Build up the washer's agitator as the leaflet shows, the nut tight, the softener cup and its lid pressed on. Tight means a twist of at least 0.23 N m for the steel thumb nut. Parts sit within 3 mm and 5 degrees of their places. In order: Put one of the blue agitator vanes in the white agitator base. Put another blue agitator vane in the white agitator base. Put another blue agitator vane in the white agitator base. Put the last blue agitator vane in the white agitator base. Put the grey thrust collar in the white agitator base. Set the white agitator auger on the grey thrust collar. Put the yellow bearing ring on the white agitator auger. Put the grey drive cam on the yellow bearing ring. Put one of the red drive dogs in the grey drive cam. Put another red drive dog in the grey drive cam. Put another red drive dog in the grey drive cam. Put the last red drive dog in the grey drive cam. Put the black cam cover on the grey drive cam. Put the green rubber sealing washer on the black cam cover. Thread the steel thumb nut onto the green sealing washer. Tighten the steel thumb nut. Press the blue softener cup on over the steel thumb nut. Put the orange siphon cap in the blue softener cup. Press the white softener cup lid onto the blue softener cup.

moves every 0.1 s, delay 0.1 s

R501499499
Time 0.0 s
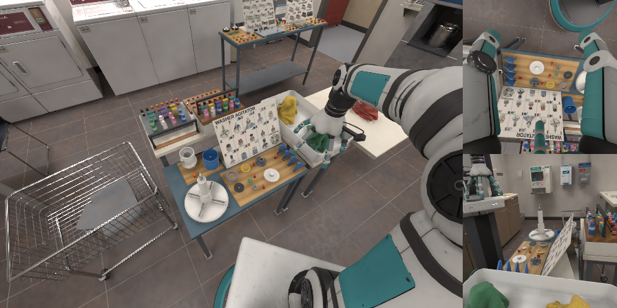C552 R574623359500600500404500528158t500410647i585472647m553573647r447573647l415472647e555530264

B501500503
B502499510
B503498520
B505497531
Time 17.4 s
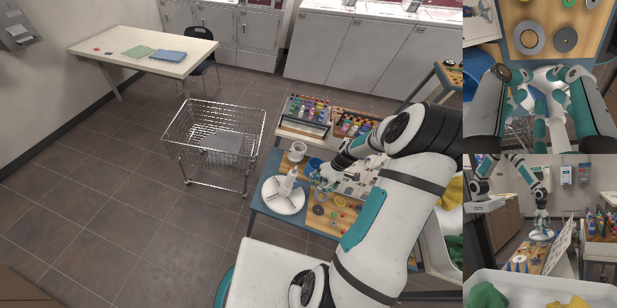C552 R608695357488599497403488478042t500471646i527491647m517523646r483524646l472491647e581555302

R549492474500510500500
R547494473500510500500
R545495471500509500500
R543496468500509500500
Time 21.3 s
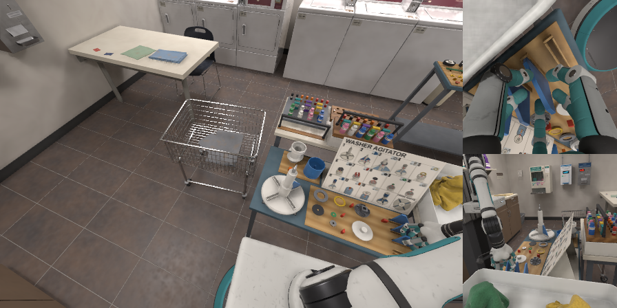C552 R691712299486599505408485537039t500472646i526492647m516522646r484522646l474491647e628582272

Rt500504500i494502499m497496500r503496500l505502500
R499499499t500504500i494502499m497496500r503496500l505502500
Rt500504500i495502500m497496500r503496500l505502500
Rt500504500i496501500m497496500r503496500l505502500
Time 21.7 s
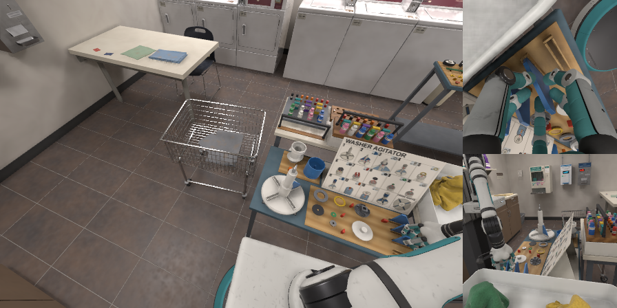C552 R691712299486599505408485537029t500477646i520494646m513518647r487518647l479493647e628582272

Rt500504500i495501500m497496500r503496500l505502500
Rt500504500i495501500m497496500r503496500l505502500
Rt500505500i495502500m497496500r503496500l505502500
Rt500499500i495502500m500500499r500500499l506502500
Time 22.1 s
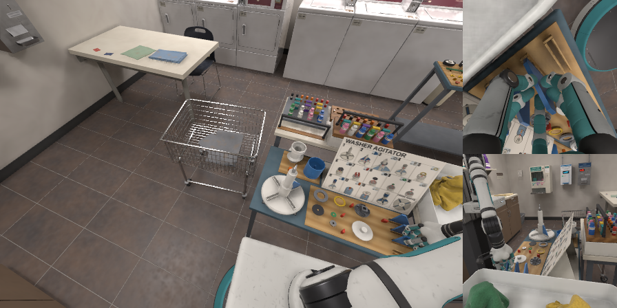C552 R691712299486599505408485537021t500481647i515495647m511514647r489514647l485495647e628582272

Ri495502500m500501499l506502500
Ri495502499r500501499l506502499
Ri496501500l507502501
Rt500504499i495501497m497496498r503496498l505501497
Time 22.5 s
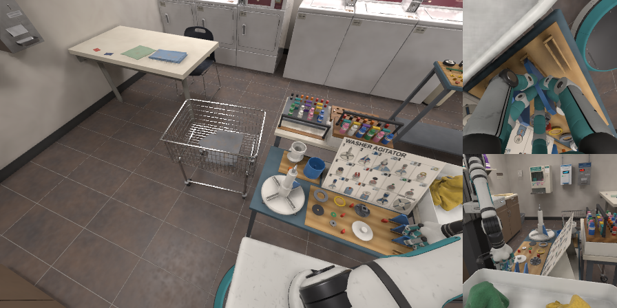C552 R691712299486599505408485537022t500480647i511497648m512515647r489515647l490497649e628582272

Rt500507497i491503494m494492496r506492496l510502493
Rt500509496i487504491m492489493r508490493l513504489
R500492499
R499484499t500504498m493493495r507493495l513503491
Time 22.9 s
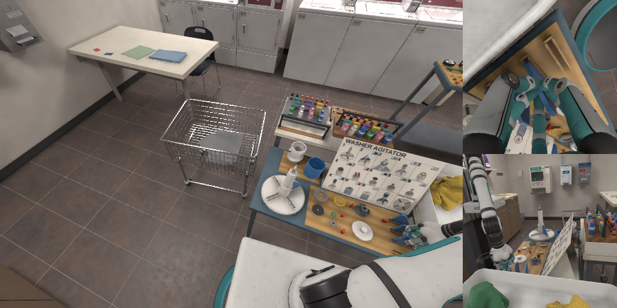C552 R691712299486599505408485537013t500485645i509498646m510511645r490511645l490498647e628582272

R490482501500503500500m493494495l512503492
R477485504500506500500i488503493r507494496
R465486508500508499500
R456486512499510499500m493495496
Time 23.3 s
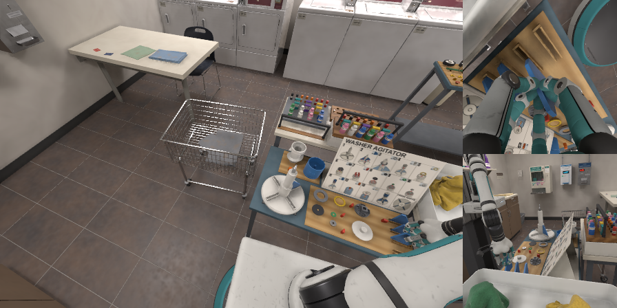C552 R685705301487599506411485542013t500486644i509497646m510511645r490511645l490498647e624575272

R451486514499510500500r508494495
R450486514499510500500
R451485514499511500500
R450485516500511500500m492495495
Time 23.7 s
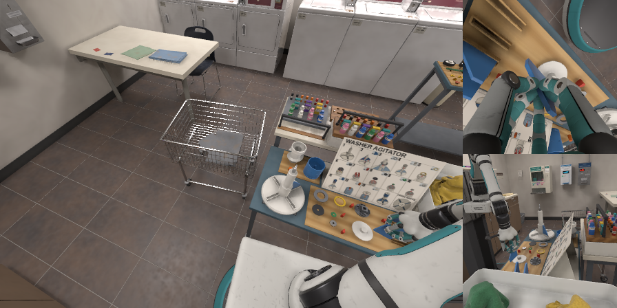C552 R661698308489599507420487558013t500486644i509497646m510511645r490511645l490498647e610557276

R450487517500510500500l512502493
R452490519500509500500
R454493520500509500500m492495496
R455495521500509501500r508495495
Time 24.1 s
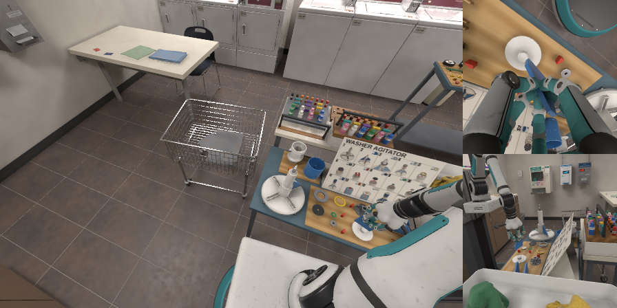C552 R643694315491599508428488568013t500486644i509497646m510511645r490511645l490497647e600550278

R454497521500509501500
R453499521500509500500
R453501521500509500500i488502492
R453503520500509500500
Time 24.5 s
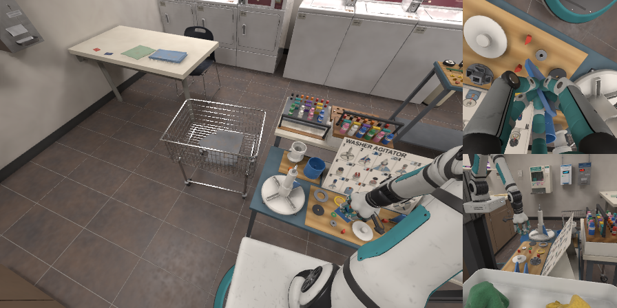C552 R622694325493599508439489578013t500486644i509497646m510511645r490511645l490497647e590545282

R453504519500508500500r509495495
R453504519501508501500
R452504519501508501500m491496495l512502493
R452504519500508500500
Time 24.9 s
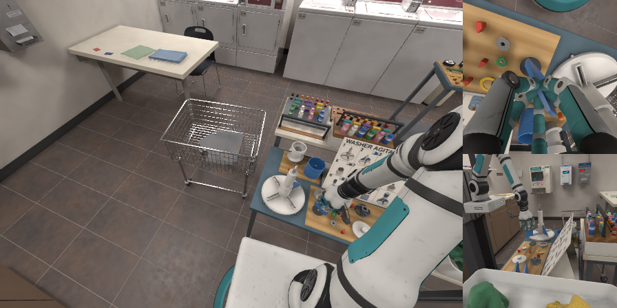C552 R601696334494599509450489586013t500486644i509497646m510511645r490511645l490497647e580544288

R453505517500507500500
R456506515501506501500
R463505511501505501500
R472505507501504501500
